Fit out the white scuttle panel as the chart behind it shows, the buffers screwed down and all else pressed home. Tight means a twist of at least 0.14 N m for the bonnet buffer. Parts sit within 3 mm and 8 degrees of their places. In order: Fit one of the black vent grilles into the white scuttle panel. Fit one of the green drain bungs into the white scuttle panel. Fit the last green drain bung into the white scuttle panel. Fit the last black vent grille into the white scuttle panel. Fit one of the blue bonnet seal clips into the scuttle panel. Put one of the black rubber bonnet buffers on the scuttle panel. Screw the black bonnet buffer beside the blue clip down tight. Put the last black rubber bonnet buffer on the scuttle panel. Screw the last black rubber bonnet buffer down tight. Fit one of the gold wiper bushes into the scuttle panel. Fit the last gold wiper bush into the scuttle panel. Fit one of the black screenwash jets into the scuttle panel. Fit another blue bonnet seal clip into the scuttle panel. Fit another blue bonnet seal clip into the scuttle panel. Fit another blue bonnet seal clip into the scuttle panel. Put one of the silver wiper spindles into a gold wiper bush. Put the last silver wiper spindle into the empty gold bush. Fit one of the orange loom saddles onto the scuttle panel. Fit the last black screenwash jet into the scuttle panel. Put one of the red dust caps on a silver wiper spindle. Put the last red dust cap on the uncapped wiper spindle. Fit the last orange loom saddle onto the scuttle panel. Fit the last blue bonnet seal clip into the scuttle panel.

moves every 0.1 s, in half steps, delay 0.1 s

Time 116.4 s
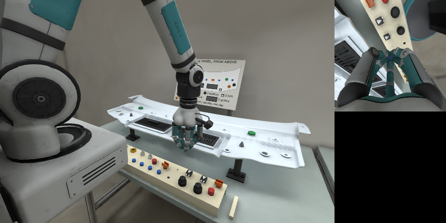C519 R523573383500600500406500535011t500486646i513496647m508511647r492511646l487496647e469434344

R596460520
R601472518i484506490l516505490
R605482517
R605492515
R605496515
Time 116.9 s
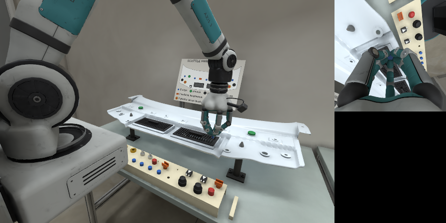C519 R550565388499600500406499535011t500486646i514496647m508511647r492511646l487496647e482441348

R606496513
R604494513
R604494513
R605496515
R605496515
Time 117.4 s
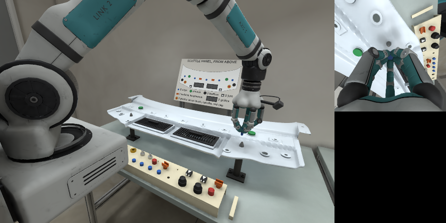C519 R580564392499600500406499535011t500486646i514496647m508511647r492511646l487496647e500456353

R603496516
R594496514
R581496511
R564494509
R549496508
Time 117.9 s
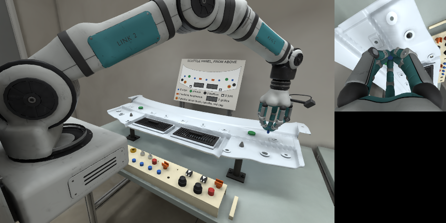C519 R606564396499600500406499535011t500486646i514496647m508511647r492511646l487496647e516480357

R532498506t500510495m491486491l516505491
R517500504
R509500504
R507502502
R501504504
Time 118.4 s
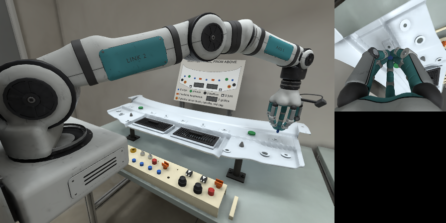C519 R613564398500600500406500535011t500486646i514496647m509511647r492511646l487496647e520491358

R497506503
R497504503
R496500501
hold
hold
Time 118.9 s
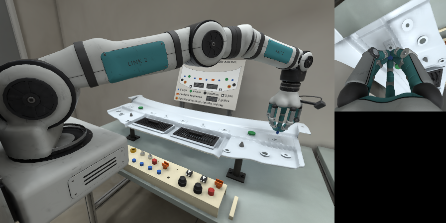C519 R613565398500600500406500535011t500486646i514496647m509511647r492511646l487496647e520492358

hold
hold
R496496499
hold
R496496499
hold
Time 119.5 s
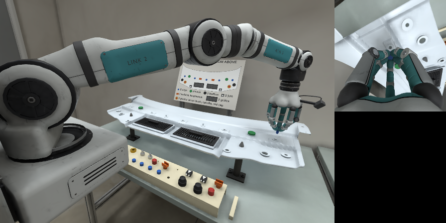C519 R613565398500600500406500535011t500486646i514496647m509511647r492511646l487496647e520492358

hold
R496510499501500498500
R496520499503500497500
R495524497503500497500
R497522497i484506490m490487490
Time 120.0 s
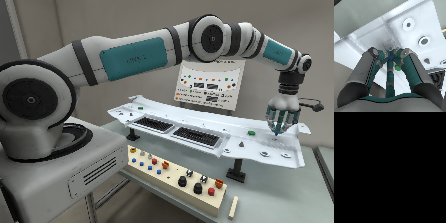C519 R613569398501600502406501535011t500486646i514496647m509511647r492511646l487496647e519489358

R498516499501500498500
R498512499
R498510499
R496510499
hold
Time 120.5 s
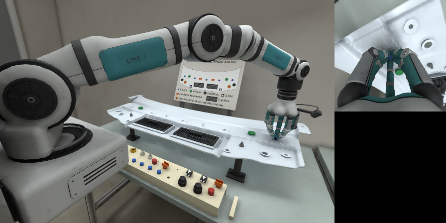C519 R613574398502600502407501535011t500486646i514496647m509511647r492511646l487496647e519490358

hold
R498498499
hold
Rt500514492i480508486m487483487r511484488l521506486
R496506499t500524483i467512472m479472473r519474474l533510472
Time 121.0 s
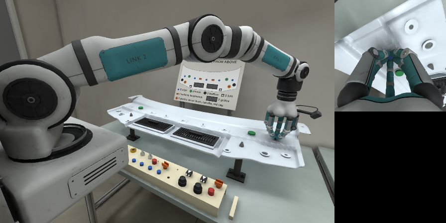C519 R613574398502600502406501535011t500486646i513496647m508511647r492510646l487496647e519490358

R496514499t500532474i458514457m474464457r525466459l543513456
R498520499i458514456m474464456r526466458
R496520499l542514456
R496526499i459513457
R496530499m474465458
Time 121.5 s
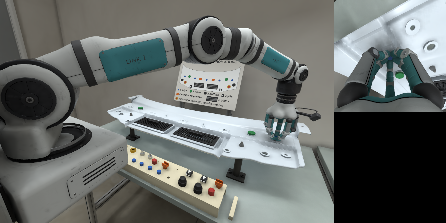C519 R613576398503600503407502535009t500488645i512497645m508510646r492510646l488496646e520491358

R496530499
hold
R496524499
R496518499
R496508499
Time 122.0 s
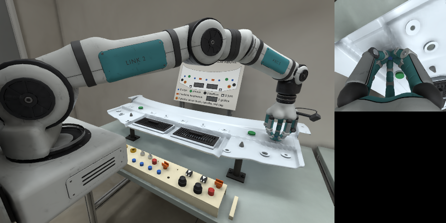C519 R613576398503600503407502536009t500487645i512496645m508510646r492510646l488496646e520492358

R496498499
R496494499
R496490499
hold
hold
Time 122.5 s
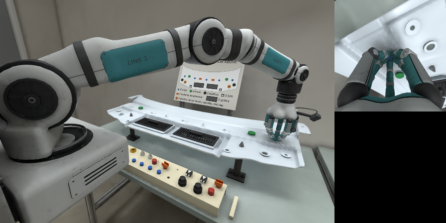C519 R613576398502600502406501535009t500487645i512496645m508510646r492510646l488496646e520491358

R496496499
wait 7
R496498499t500524483i468510473m479472472r521473473l533511472
Rt500507496i489503494m493491494r507491494l511504494
Rt500499500i500500501m500500501r500500501l500500501
R498498499i500500499m500501500r500501500l500500499
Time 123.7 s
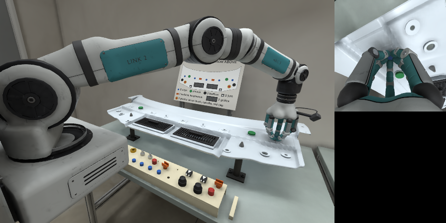C519 R613576398502600503406501535012t500486646i514496647m508511647r491510647l487495647e520491358

Rt500500499i500500499m500500499l500500499
Rt500500499i500500499m500500499r500500499l500500499
Rt500498499i502500499m502502499r499502499l498500499
Rt500495500i504499499m503505499r497505499l494499499
Rt500495500i505498500m504505499r497506499l494498499
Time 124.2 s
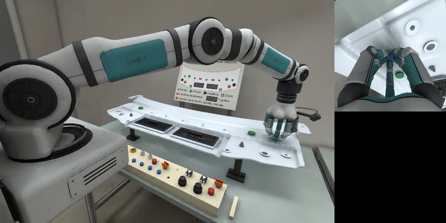C519 R613576398502600502406501535018t500483646i516495645m510514646r489513646l484495646e520491358

Rt500497501m502503501r498504501l496499500
R496494499i502499501
R496480499r500500501
R493466498t500497500i503499500m501502500r499502500l497499500
R484458492t500495500i505498500m503504500r498504500l495498500
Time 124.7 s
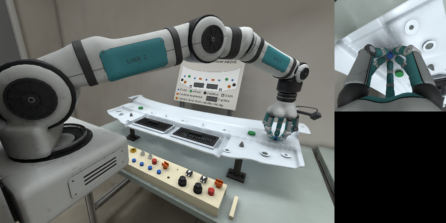C519 R613573398502600502407501535026t500479646i520493646m513517647r487517647l480493646e519489358

R469460485500504500500t500495500
R450474471500508500500r498503500
R433490461499508502500
R418498452499510502500
R409502448499512502500
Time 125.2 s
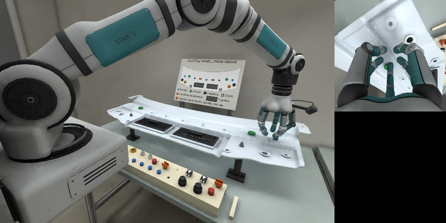C519 R598568390502600502409501541036t500474646i525492646m515521647r485521646l475492646e509466353

R405502447499512502500
R405502447499512502500
R406502447499512502500
R406504447499512502500
R405508449499514502500
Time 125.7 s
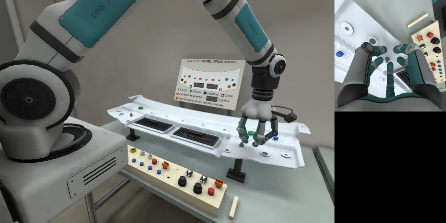C519 R572569376501600501415500552036t500474646i525492646m515521647r485521646l475492646e494447345

R405514451499514502500
R406526455498512500500
R407534459498512500500
R411544466499514502500
R415552472500514502500
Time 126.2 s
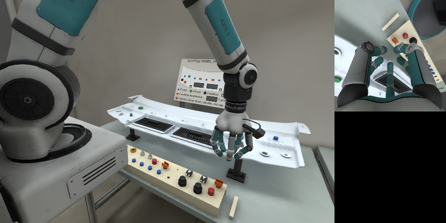C519 R547577364500600500422500563036t500474646i525492646m515521647r485521646l475492646e483439340

R422554476500512500500
R431548480500510500500
R445540485500508500500
R458532490500506502500
R474522494
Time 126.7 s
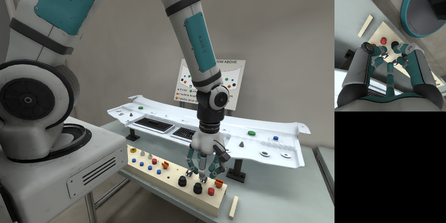C519 R530590360500600500428500569036t500474646i525492646m515521647r485521646l475492646e483439341

R483514496500502500500
R489510499
R492510500
R494510501
R497508503
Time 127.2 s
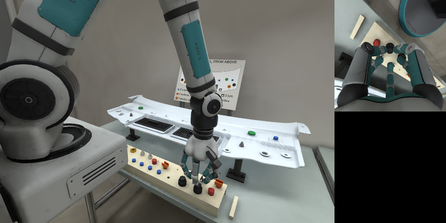C519 R527594360500600500429500570036t500474646i525492646m515521647r485521646l475492646e484440342

hold
R500500500
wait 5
R501500498
hold
hold
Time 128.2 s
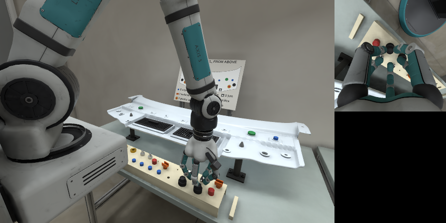C519 R528594360500600500429500570036t500474646i525492646m515521647r485521646l475492646e485441343

hold
R498506500
R500516500
R500528498
R500536498
R500536498
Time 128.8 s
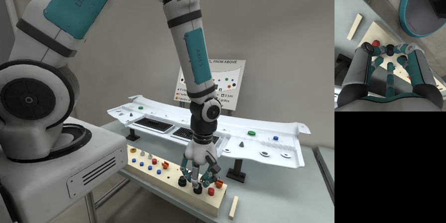C519 R527599360500600500429500570036t500474646i525492646m515521647r485521646l475492646e490444345

R500530498
R498520499
R498512499
hold
hold
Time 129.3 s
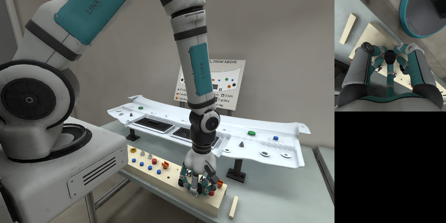C519 R527606360500600500429500570036t500474646i525492646m515521647r485521646l475492646e494448346

Rt500501500i499501500m498498500r501499500l501500500
Rt500505500i496502500m497496500r503496500l504501500
Rm497496500
Rt500505500i496501500m497495500r503496500l504502500
Rt500505500i496501500m496495500r503496500l504502500
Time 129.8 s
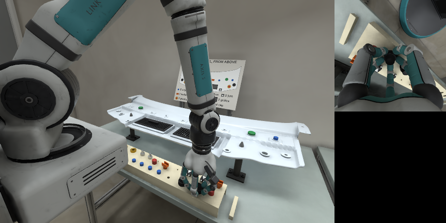C519 R527606360500600500429500570028t500478647i521493646m513517647r487518647l478493646e494448346

Rt500499500i496501500m499499499r500499500l504502500
Rt500502499i499500499m498497498r501498499l501500499
Rt500513493i485505491m489485489r510486490l515505491
Rt500523486i472509480m481474478r519474479l528509480
R500500500t500529481i464512472m476467469r524468470l536512471
Rt500528481i466511473l535512472
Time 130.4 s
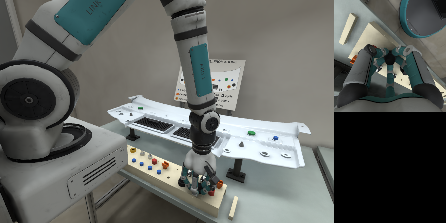C519 R527606360500600500429500570023t500480646i518494645m512515646r488516646l481494645e494448346

hold
Rm476469470
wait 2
R500486498
R500470498
R506450499500498500500
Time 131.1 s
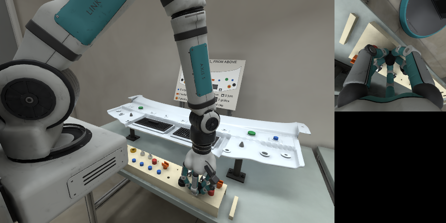C519 R528604360500600500429500570023t500481646i518494645m512515646r488516646l481494645e492446345

R516436500500494500500
R540432504500486500500
R564432509500480500500
R579432511498476500500
R585432510498472500500
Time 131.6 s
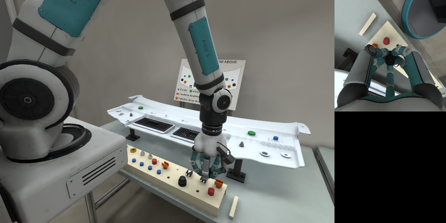C519 R539587362500600500421500561023t500481646i518494645m512515646r488516646l481494645e484440341

R587434511500472500500
R590440515500472500500
R597452519500472500500
R600464521500472500500
R602474522502472500500
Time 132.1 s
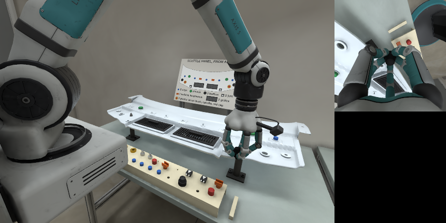C519 R564571366500600500407500537023t500481646i518494645m512515646r488516646l481494645e491445342

R603482526502472500500
R604490528500472498500
R603494526500474498500
R597494525501476498500
R588492523501478498500
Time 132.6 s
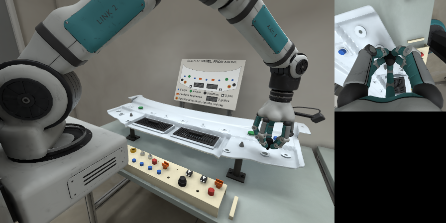C519 R593568373499600500401499512023t500481646i518494645m512515646r488516646l481494645e508462346

R570494518501482498500
R555496513501486498500
R537496509501490498500
R522498507500494498500
R512500505500496498500
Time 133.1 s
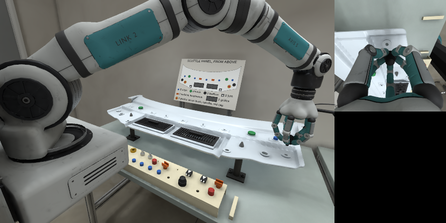C519 R610567377500600501400500498023t500481646i518494645m512515646r488516646l481494645e517476348

R506502507
R501506504502498500500
R497506503
Rm476470471r524470471l534512473
hold
